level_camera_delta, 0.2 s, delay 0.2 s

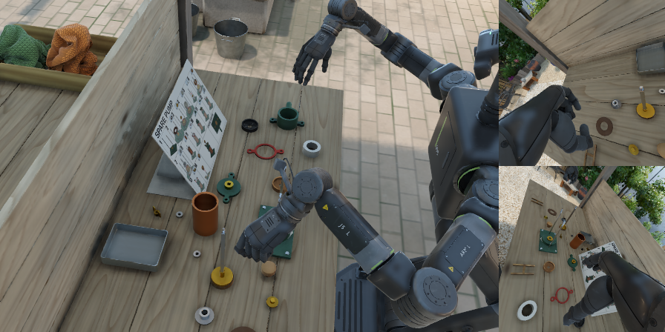R 262 897 1312, -6 100 -7, -66 -9 -75, 96, tips 15 -12 123, 21 106 124, 4 106 125, -13 107 122, -28 104 102. L 76 927 644, 1 100 1, 89 -2 46, 17, tips 17 -24 106, 17 -69 107, 6 -44 74, -10 -40 65, -21 -39 59. Base. Camera 2000, 4 71 70, 100 -6 0

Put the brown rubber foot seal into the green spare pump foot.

R500500500t500500500i500500500m500500500r500500500l500500500 L496597475499469501504t500502501i499497500m500500500r500500500l500500501 B500500500
